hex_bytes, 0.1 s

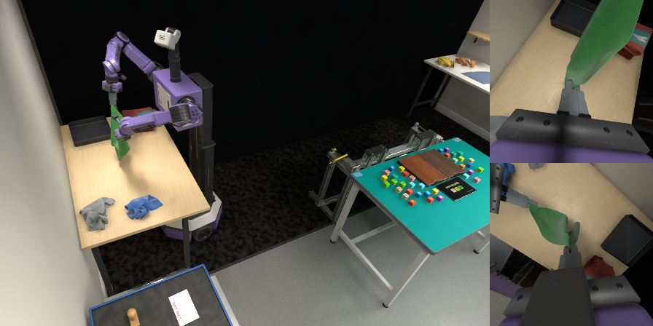R -674 1021 1644, -7 98 -21, -96 -1 27, 2. L -610 1153 1494, -44 75 49, 74 0 67, 2. Base. Camera 2219, 5 65 76, 100 -8 0

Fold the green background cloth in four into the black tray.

7C684583383681173DFFF82F7E97D07EC780835FCF800800800
